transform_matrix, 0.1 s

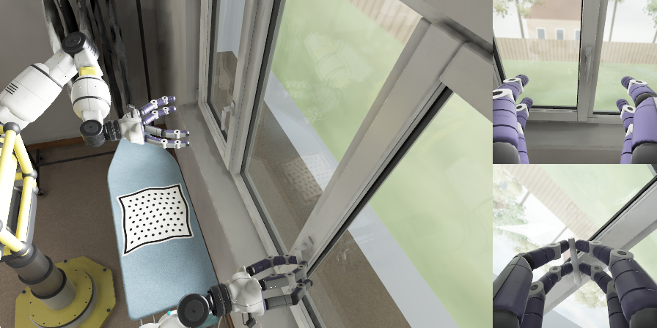R 1010 -588 1341, 100 5 1, -3 71 -70, 10, tips 28 -23 236, 29 12 232, -29 20 234, -29 -16 233. L 763 180 1315, 100 7 0, 7 -100 2, 202, tips 29 117 234, 29 -117 235, -29 -117 235, -29 117 234. Camera 617 -852 2259, 30 59 -75, 94 -30 14
right matrix: 0.040 -0.033 0.999 1.010 -0.698 0.714 0.052 -0.588 -0.715 -0.700 0.005 1.341; gripper: 0.010; thumb: 0.028 -0.023 0.236; index: 0.029 0.012 0.232; middle: -0.029 0.020 0.234; ring: -0.029 -0.016 0.233
left matrix: 0.001 0.075 0.997 0.763 0.018 -0.997 0.075 0.180 1.000 0.018 -0.002 1.315; gripper: 0.202; thumb: 0.029 0.117 0.234; index: 0.029 -0.117 0.235; middle: -0.029 -0.117 0.235; ring: -0.029 0.117 0.234

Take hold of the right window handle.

right matrix: 0.053 -0.058 0.997 1.014 -0.644 0.761 0.079 -0.578 -0.763 -0.646 0.003 1.332; gripper: 0.000; thumb: 0.029 0.008 0.222; index: 0.029 -0.018 0.216; middle: -0.029 -0.018 0.216; ring: -0.029 0.017 0.215
left matrix: 0.001 0.077 0.997 0.765 0.019 -0.997 0.077 0.181 1.000 0.019 -0.003 1.314; thumb: 0.029 0.117 0.235; index: 0.029 -0.116 0.235; ring: -0.029 0.116 0.235
